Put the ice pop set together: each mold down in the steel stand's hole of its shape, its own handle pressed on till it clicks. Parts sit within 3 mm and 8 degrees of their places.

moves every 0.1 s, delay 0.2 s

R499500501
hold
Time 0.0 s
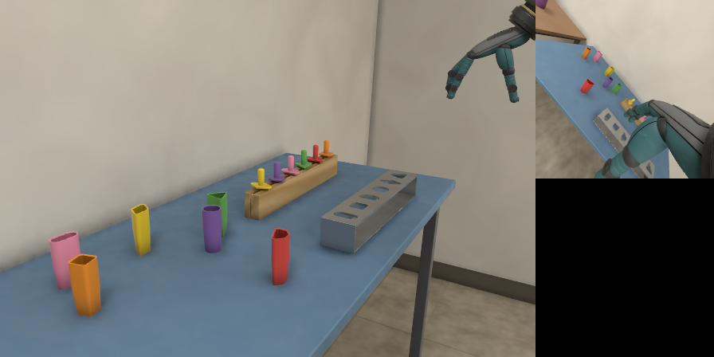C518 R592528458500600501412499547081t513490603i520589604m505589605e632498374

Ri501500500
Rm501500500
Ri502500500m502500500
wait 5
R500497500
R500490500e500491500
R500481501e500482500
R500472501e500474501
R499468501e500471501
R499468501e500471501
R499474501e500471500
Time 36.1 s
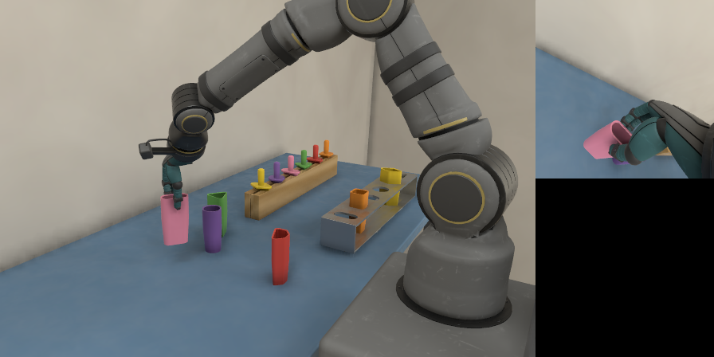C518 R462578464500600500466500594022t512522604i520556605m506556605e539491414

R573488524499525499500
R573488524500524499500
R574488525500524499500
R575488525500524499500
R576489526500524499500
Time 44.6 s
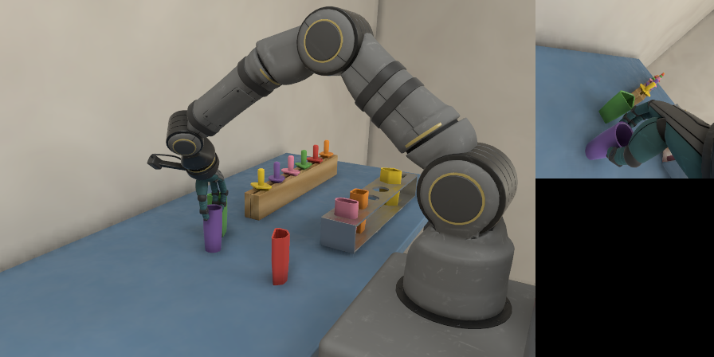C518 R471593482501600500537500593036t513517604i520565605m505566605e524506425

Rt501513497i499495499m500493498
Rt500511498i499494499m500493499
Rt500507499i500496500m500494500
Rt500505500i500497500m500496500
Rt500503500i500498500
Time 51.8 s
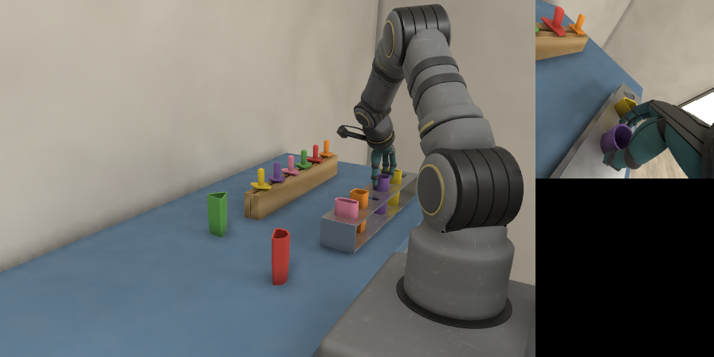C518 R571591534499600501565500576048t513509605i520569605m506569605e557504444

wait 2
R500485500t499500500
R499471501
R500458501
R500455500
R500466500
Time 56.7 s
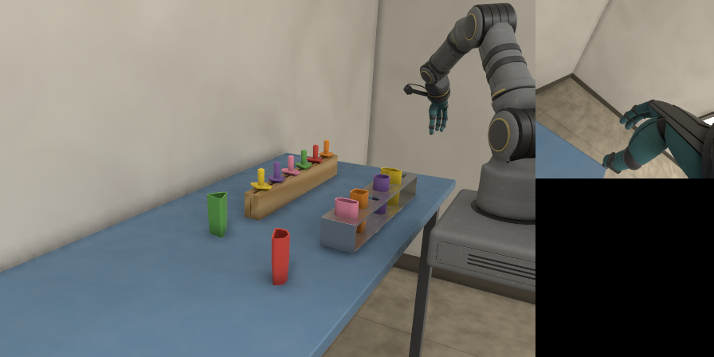C518 R631576616499600501565500576051t512507605i520571605m506571605e619499521

R497500499500499500500t500499500i500502500m500502500
R488500491500495500500t500495500i500505500m500505500
R475500481500490500500
R459500469500484500500
R447500461500480500500
R440501457500477500500
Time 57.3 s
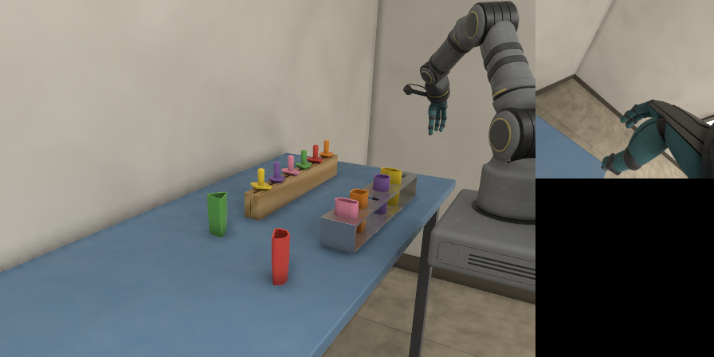C518 R628576614499600501562500578058t512504605i520575605m506575605e619498519

R438501455499476500500
R438503456499476499500
R437503456499476499500
R436503456499476500500
R435501455499476500500
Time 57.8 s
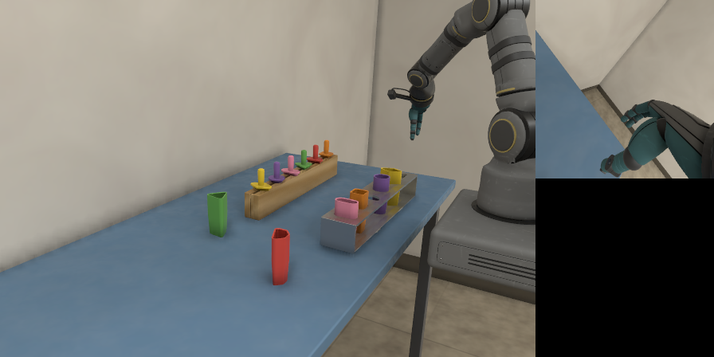C518 R604576597499600501533499594061t512503605i520575605m506576605e616489504

R436501454499476500500
R436501454500476500500
R437501455500476500500
R437500456500476500500
R437499456499475500500
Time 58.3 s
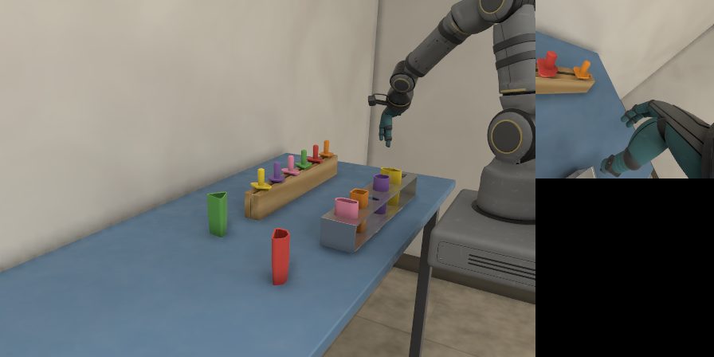C518 R581577581500600501505499600061t512503605i520575605m506576605e615487496

R436499457499475500500
R436499456499476500500
R435499456500476500500
R434500456500476500500
R434501456500476500500
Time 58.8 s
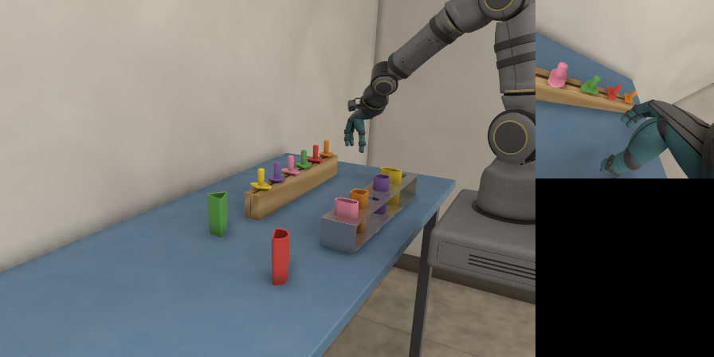C518 R556577563500600500472500596061t512503605i520575605m506576605e613486492

R434500456500476500500e484506510
R435500455499476500500e482508511
R436499454499476501500e481509512
R437499453499475501500
R437500454500475501500
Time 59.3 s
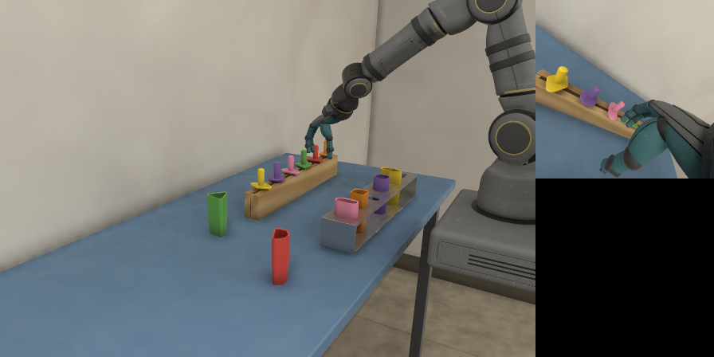C518 R530577546501600501443500582061t512503605i520575605m506576605e607488495

R437500455500475500500
R437500455500476500500
R437499454500476501500
R438500454500476501500
R439501455500476501500
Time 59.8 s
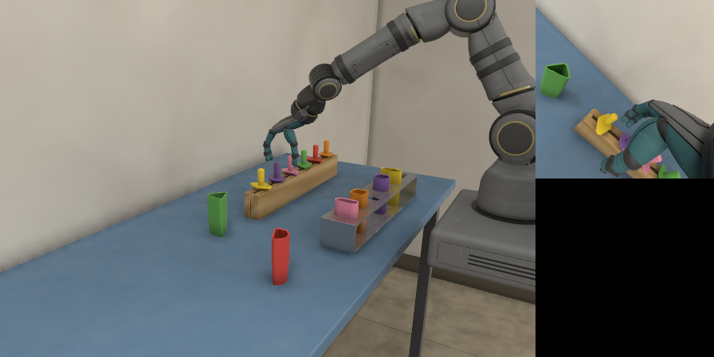C518 R503577526501600500417500556061t512503605i520575605m506576605e594496500

R439505455500476501500
R440509457500476501500
R449516464500480501500
R461520473500484501500
R477517484
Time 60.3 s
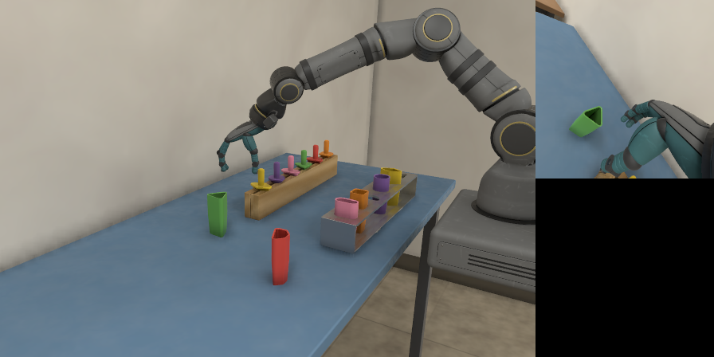C518 R481578509500600501404500529061t512503605i520575605m506576605e582506503

R489510493500495501500
hold
hold
hold
hold
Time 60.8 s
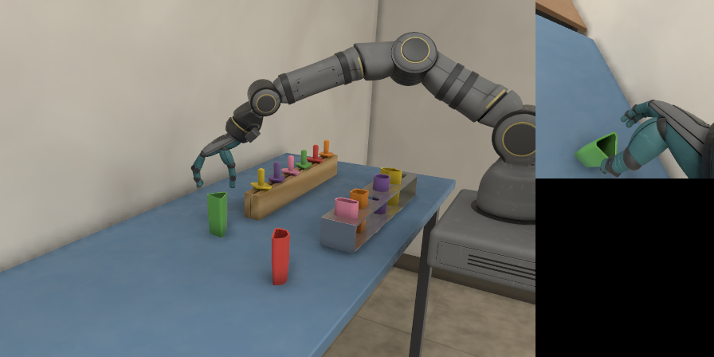C518 R471583502500600501401500515061t512503605i520575605m506576605e573516503

hold
R501499501
hold
R501499501
R501499501
hold
R501499501
hold
R501500501
R500506502
R500513503
R500520503
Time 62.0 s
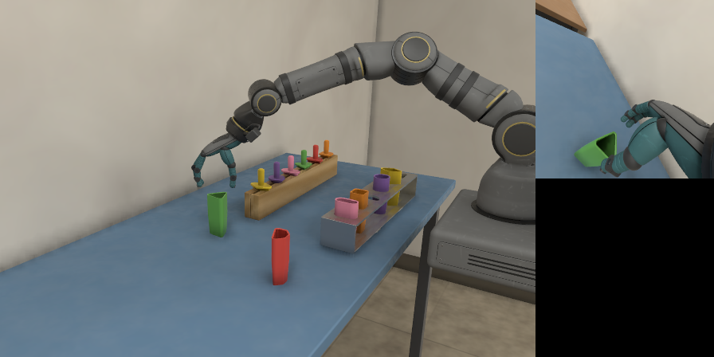C518 R471583502500600501401499515061t512503605i520575605m506576605e574516504

R500523502i500498500m500497500e495510503
R500521501t500506500i500492500m500491500e496509503
R501517501t500509500i500488500m500488500e496508503
R501510501t500509500i500489500m500490500
Rt500509500i500495500m500495500
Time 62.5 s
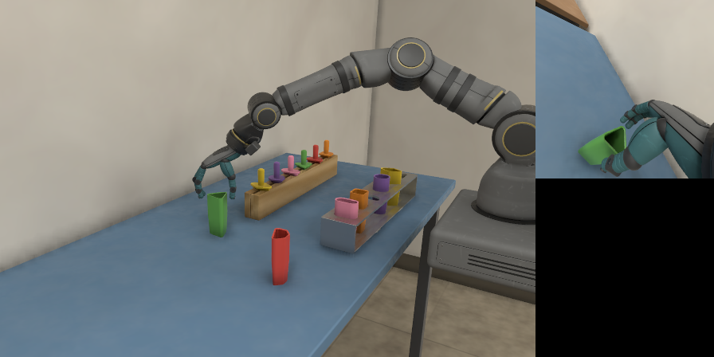C518 R471591503500600501401500515054t512505605i520571605m506571605e572519504

Rt500501500i499498500
Rt501512498i499492499m499492498
Rt502522494i498486497m499487496
Rt501515497i499491498m499491498
Rt500509498i499494499m500495499
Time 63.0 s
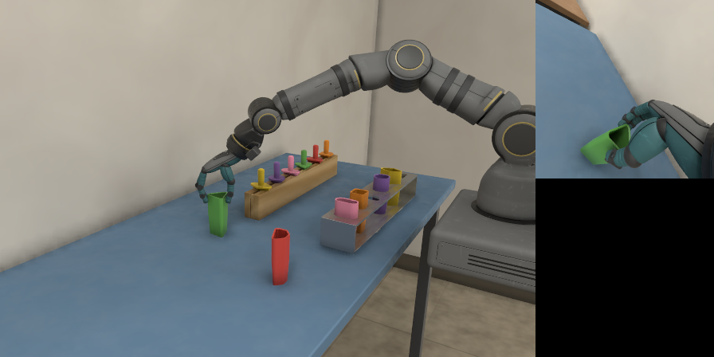C518 R471593503500600501401499515035t513514605i520562605m505561605e572520505

Rt500506499i500496499m501497499
R501491501t500503500i500498500m501499500
R502477501500501500500t500501500i500499500m501500500
R507461504t500501500m500501500
R516447509500503500500t500501500
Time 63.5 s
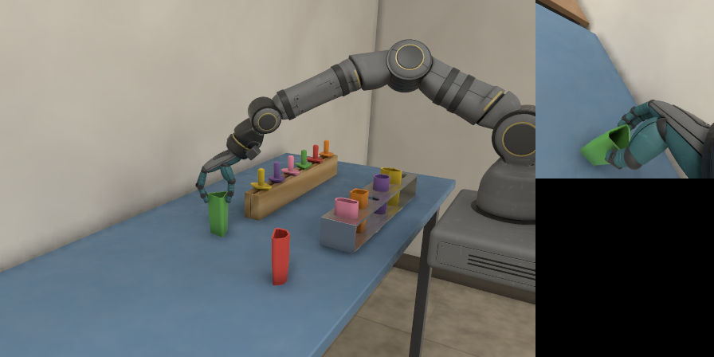C518 R471592503500600501401499515035t513513604i520561605m505561605e572520505

R530444517500504500500i499499500
R544451524500505500500t500505500i499496500m500496500
R556463530500505500500t500507499i499495499
R563477534500506499500t500507499m500496500
R566486535500506499500t500505499
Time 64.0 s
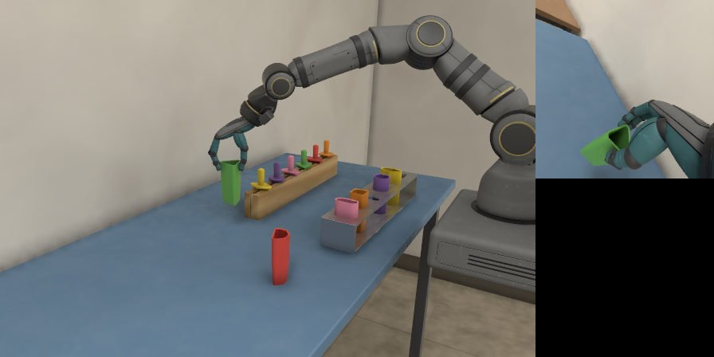C518 R480573508499600501402499519036t512513605i520561606m505561605e581508506

R567491535500506499500t500504500i500497500
R567493535500506499500t500503500i500498500m500498500e554474494
R568493535499506499500t500502500
R569493535499506499500m500499500
R569492535499506499500t501502500
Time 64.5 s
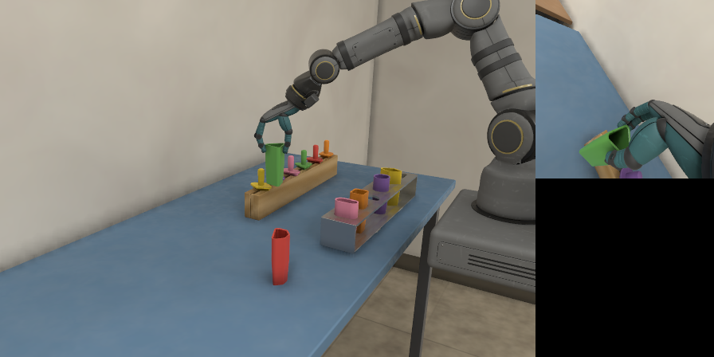C518 R508567523499600501404499528036t512512605i520560606m505560606e607492505

R567493533500506499500
R563494531500506499500t501502500i500499500
R559496530500505499500e536493483
R560496531499505499500t500502500e541498492
R562494532499506499500e548503499
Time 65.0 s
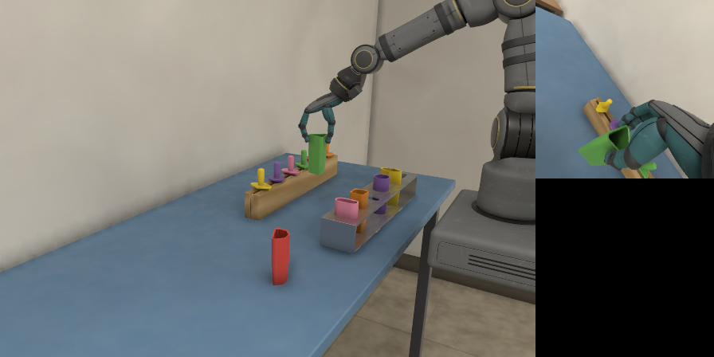C518 R533565535499600501407499536036t513511605i520560606m505560606e623486496

R565491534500506500500e552507499
R566489534500506500500
R567490536500506500500
R567492536500506500500
R568493537500506499500
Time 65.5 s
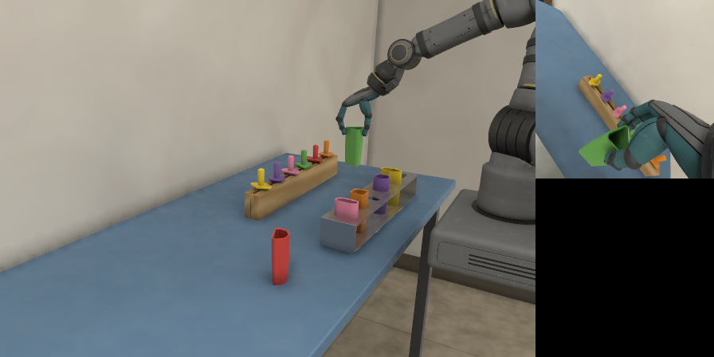C518 R556562547499600501409499542036t513511605i520560606m505560606e639488496

R567497536500506499500
R562510533500506499500
R554525528500506500500
R537536519
R521539511500503499500
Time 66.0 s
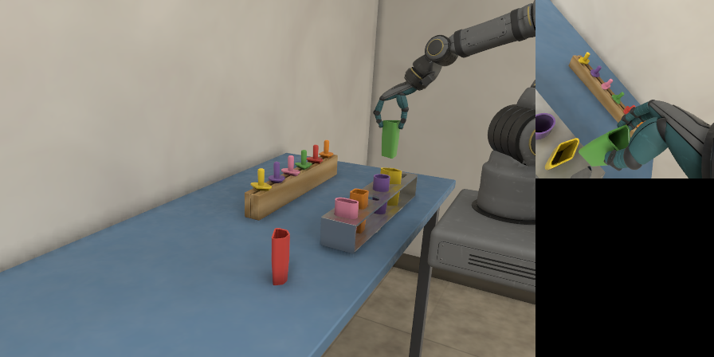C518 R582562561499600501413499549036t513511605i520560606m505560606e656494494

R508529505
R502517502
hold
hold
R499500500
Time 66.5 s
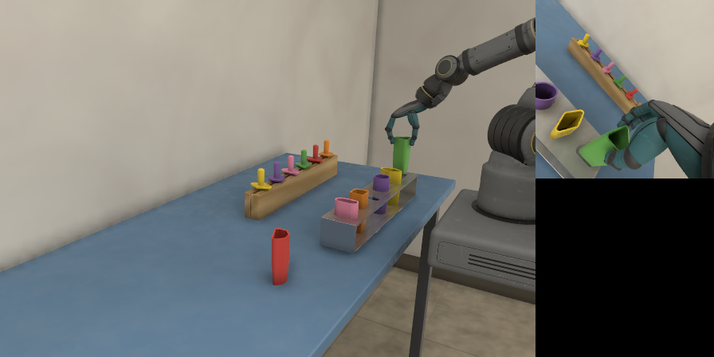C518 R589573564500600501415499552036t513511605i520560606m505560606e659497497

hold
hold
hold
R498500500
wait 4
R498503500501501500500
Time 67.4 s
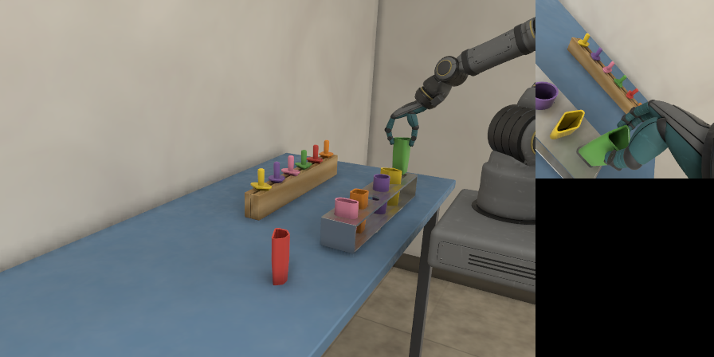C518 R589573564500600501415500552036t513511605i520560606m505560606e659497497

R497505500502502500500
R497510500
R498514501502501500500
R498520501
R499525501
R499528500
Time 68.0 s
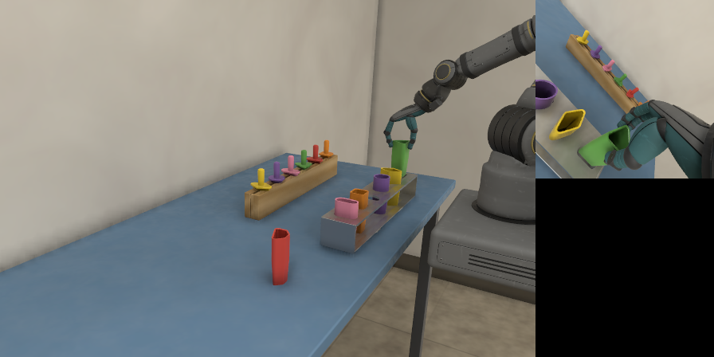C518 R588576564500600502416499554036t513511605i520560606m505560606e658496497

R499529501
R499526501
R500521501
R500515500
R499510500t500501500
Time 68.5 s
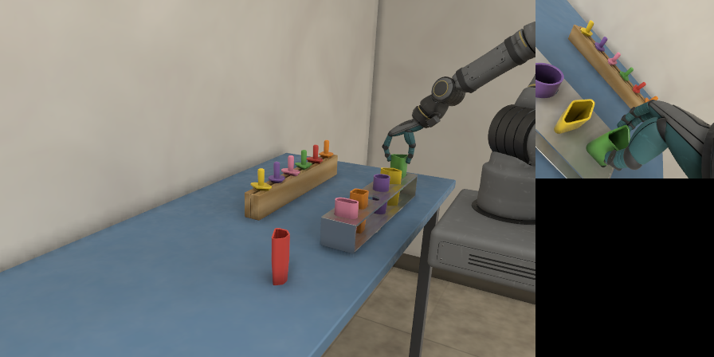C518 R588586564500600503415498553036t513511605i520560606m505560606e656497503

Ri500499500m500499500
Rt500499500i500501500m500501500
Rt500499500i500502500m500502500
Rt500498500i500503500m500503500
Rt500497500i500503500m500503500
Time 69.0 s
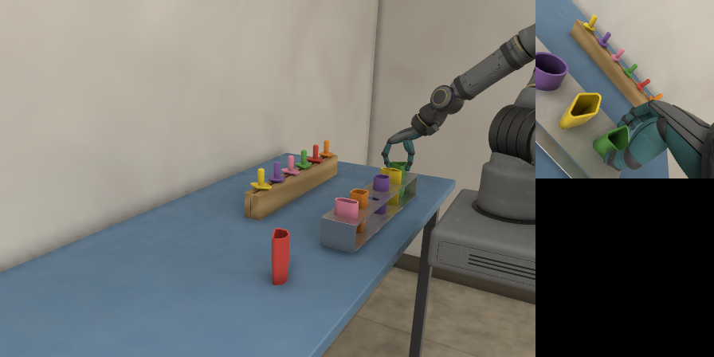C518 R588591564500600503415498553038t513510605i520561606m505560606e655498505

Rt500494500i500507500m500507500
Rt500494500i500510500m500510500
Rt500497500
Rt500501500
Ri500501500
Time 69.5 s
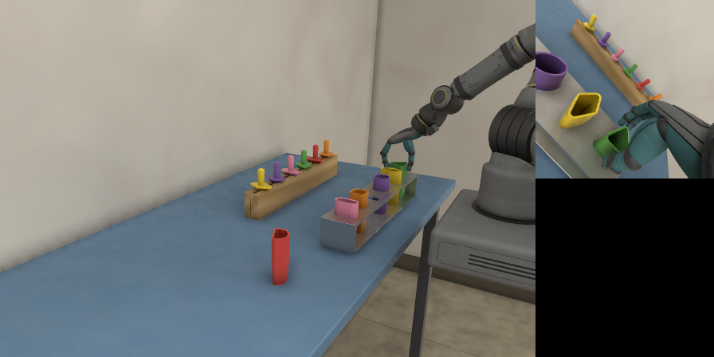C518 R588591564500600503415498553052t512505605i520570606m505569606e655498505

hold
hold
R498485500i500501500m500499500
R493472499t500506500i499498500m500496499
R478465491500498500500t500501500i500500499m500499500
R460469482500496500500t500505500i500498500m500497500
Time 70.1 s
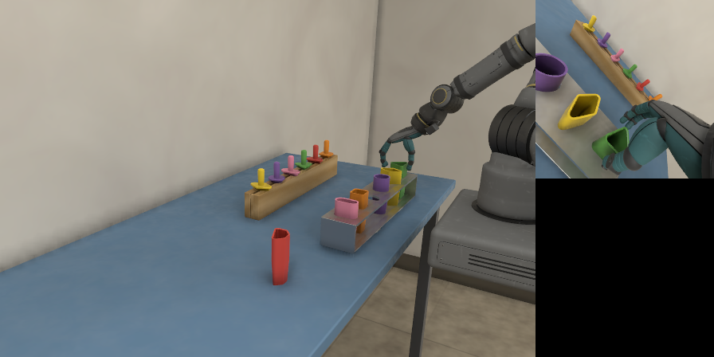C518 R588589564500600503415498553053t513506605i520572606m505572606e655498505

R445479471499494500500t500499500m500501500
R438489464499494500500
R437495459499494500500
R438498457500494500500
R441500455500493500500
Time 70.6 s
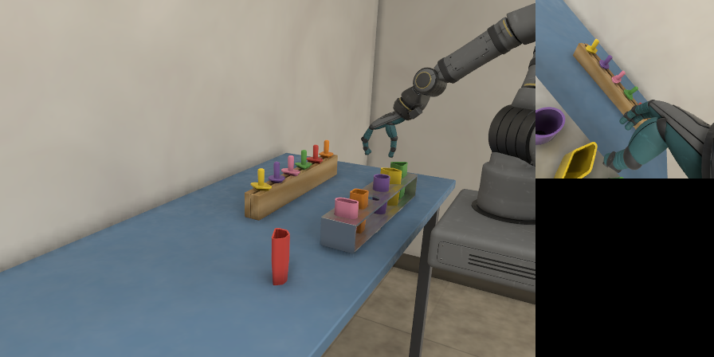C518 R568579554500600503412499548050t512509605i520570606m505570605e644491500

R443500452500493501500
R446500449499493501500
R448500447499494501500
R450500445499494500500
R452500444500494500500
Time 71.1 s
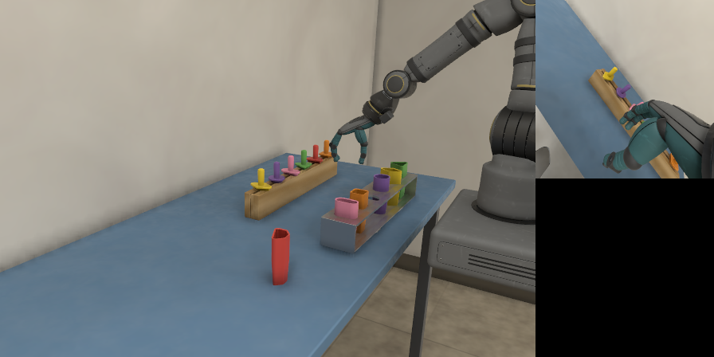C518 R548579537500600503409499541050t512508605i520570606m505571605e631487498

R455500444500494500500
R457500444500494501500e475500490
R459500441500493501500
R461501438499493501500
R464501435499493500500
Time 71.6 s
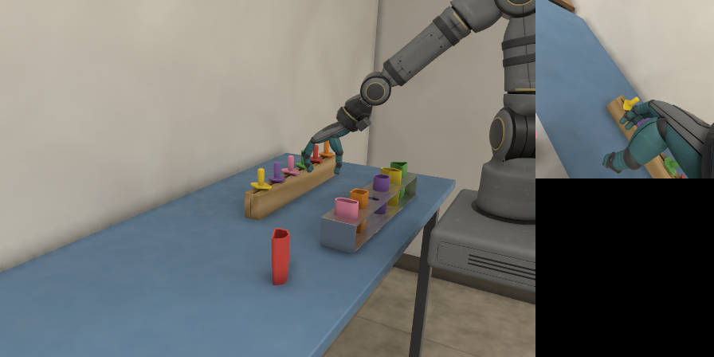C518 R530579515500600502406499534050t512508605i520570606m505571605e617485490

R467502434499494500500
R470501432500494500500
R472501430500494500500
R473501429500494501500
R475502429499494501500
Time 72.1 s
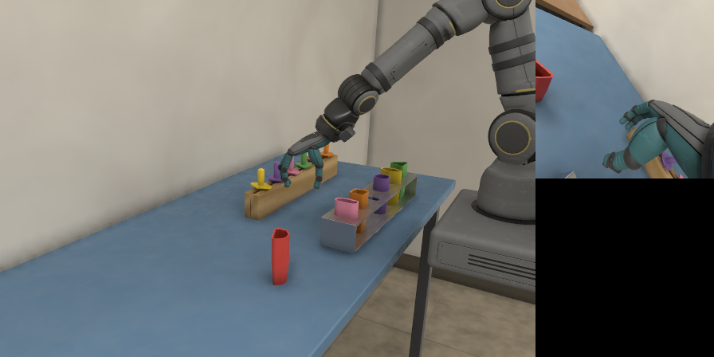C518 R517580490500600502403500525050t512508605i520570606m505571605e608487489

R478503429499494501500e469513496
R481503429499494500500
R486505437499495500500
R491508448499496500500
R496508466
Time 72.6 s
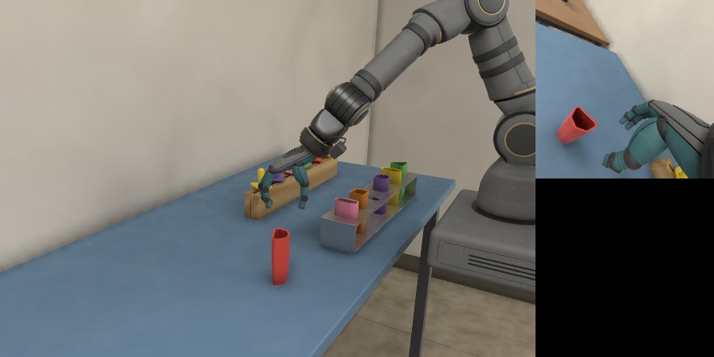C518 R507581459500600501401500517050t512508605i520570606m505571605e594492487

R499505482
hold
hold
hold
hold
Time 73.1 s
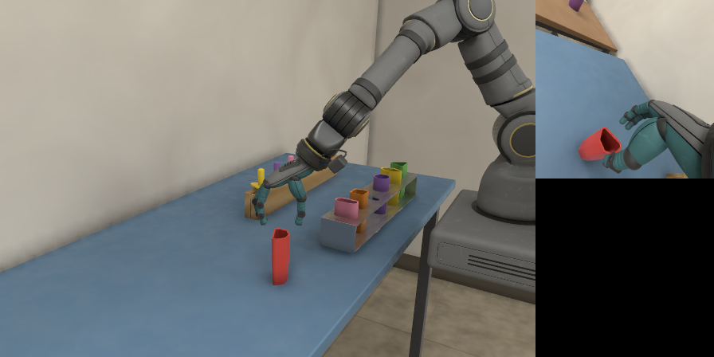C518 R506583451500600501401500515050t512508605i520570606m505571605e590494484

hold
hold
R501499502
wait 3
R500505502
R500511502
R500519502
R501522502t500502500i500498500m500497500
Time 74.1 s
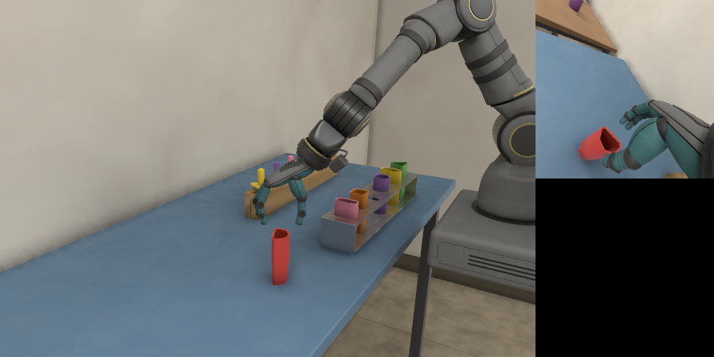C518 R506584451500600501401500515050t512508605i520570606m505571605e589495484

R501521501t500507500i500492500m500492500
R501517501t500511500i500489500m500488500
R500511501t500511500i500489500m500490500
Rt500504500m500495500
Rt500504500m500497500
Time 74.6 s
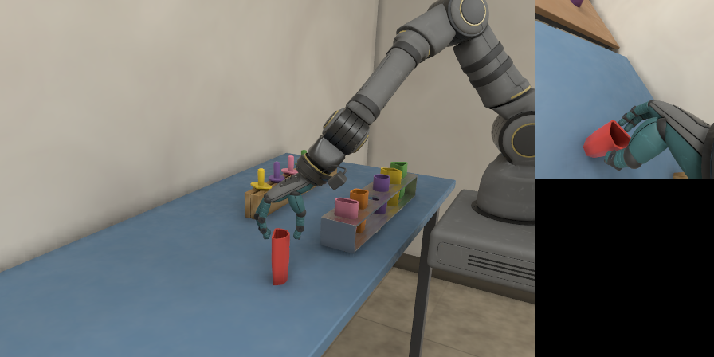C518 R506591451500600501401500515038t513514605i520564606m505564605e586497484

Rt501507498i499495499m500496499
Rt502516496i499492498m500493498
Rt502516495i499491497m500493497
Rt501512497i499493498m500495498
Ri499492498m500494498
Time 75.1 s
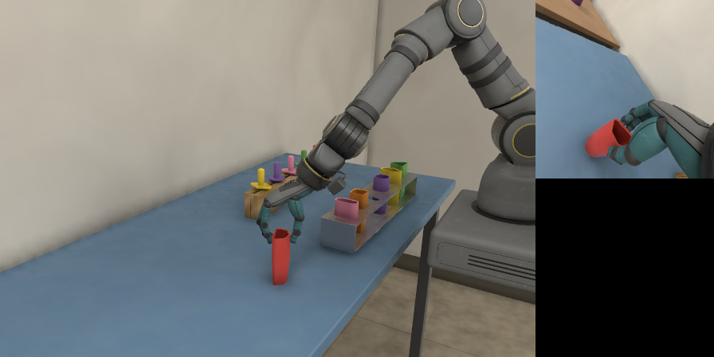C518 R506592451500600501401500515027t513519605i520558606m505558605e585497483

R501493501500499500500
R501480501500498500500
R503463505500496500500
R507448511500492500500
R514440521500487500500
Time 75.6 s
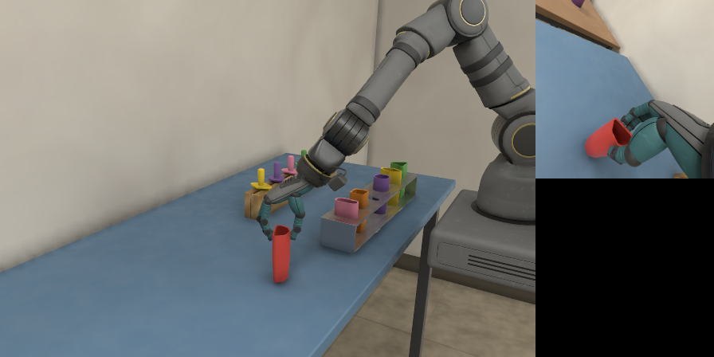C518 R506590451500600501401500514026t513519604i520558605m506558605e586496484

R522441530500483500500
R526452535500482500500
R526467534500483500500e547485504
R523480531500486500500e537491504
R522487528500487499500e528496512
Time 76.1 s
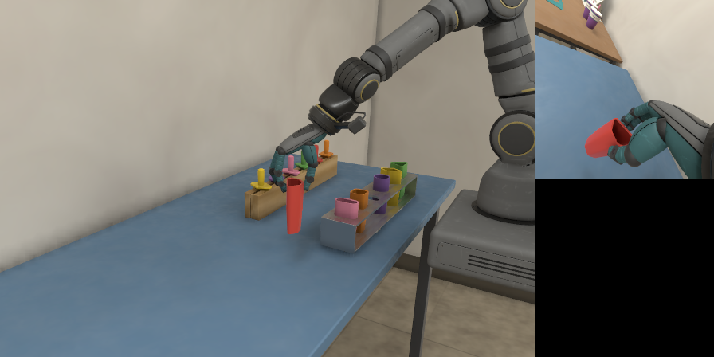C518 R514567461499600501400499493026t513519604i520558605m506557605e608487487

R525490531500486499500e527502531
R532490539500483499500t501511498i499493499m499495499
R538489549500479500500
R543487555500477500500
R545488557500476500500t501510498i499494498m500496498
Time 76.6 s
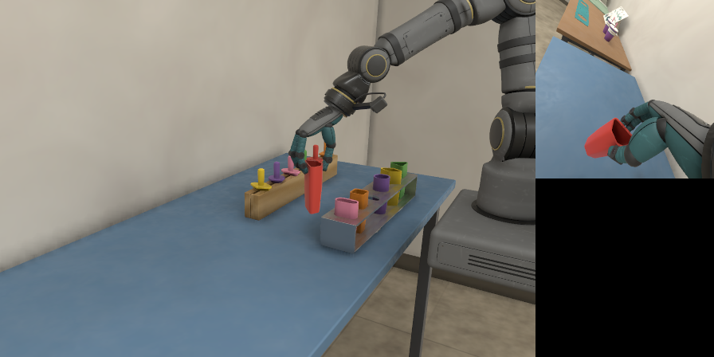C518 R523564472500600501403500476026t513519604i520558606m505557605e617486494

R545489558500475500500t500508499i499495499m500497499
R545490558500475499500t500506499i500496499m500498499
R545491558500475499500
R546494557500475499500
R546501555500475499500
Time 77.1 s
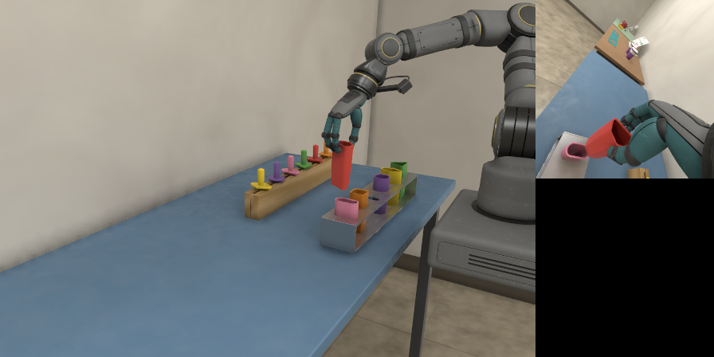C518 R542559496499600501418499443027t512518605i520557606m505557605e639505525

R543512552500476499500m500498500
R539527547500477498500
R531538538500481498500t501506499
R520543526500485498500
R510537514t501505499m500498499
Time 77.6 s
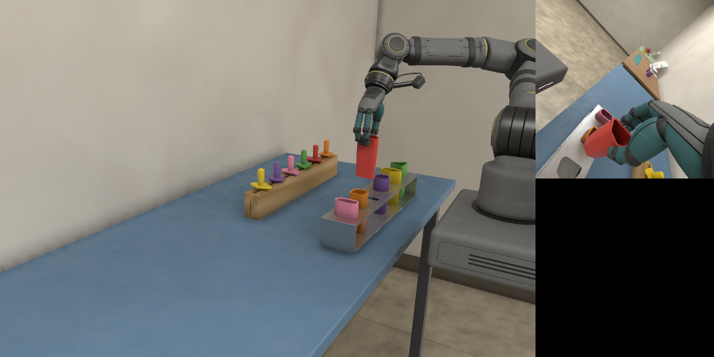C518 R557562514498600501438499422027t512518605i521557606m505557605e649519532

R504524505500495499500i499497499
R501512501500498499500
Rt501506499
Rt501507499i500496499
Rt501508498i500495499m500498499
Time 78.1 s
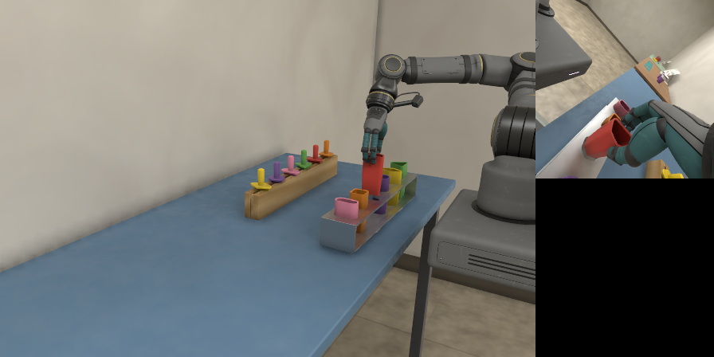C518 R561573519499600500447500415027t513518604i520558605m505557605e650526535

Rt501509498
Ri499495499m500497499
R499500500t501509499
Ri499494499
hold
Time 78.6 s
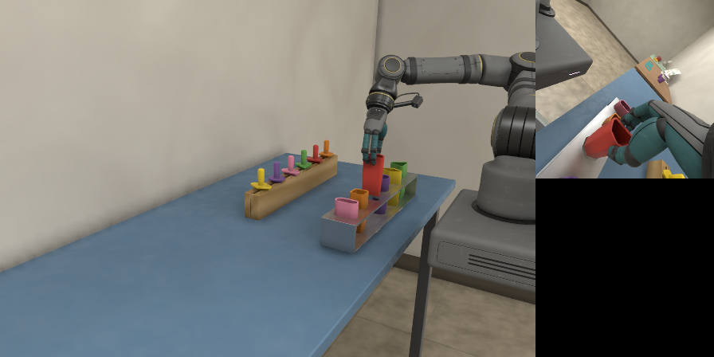C518 R561573519500600500447500415026t513519604i520558606m506557605e650526535

R499500500
Rt501507499i499495499
Rt501506499i499496499m500498500
Rt500505499
Rm500499500
R499502500500498499500i500496499
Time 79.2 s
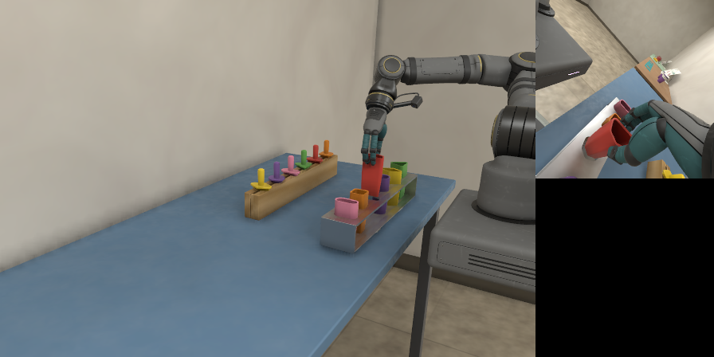C518 R561573519500600500447500415027t513518605i520558606m506557605e650526535

R497504500499496498500t501505499
R497508501499495498500
R497513501
R499519501
R500524500t501507499m500498499
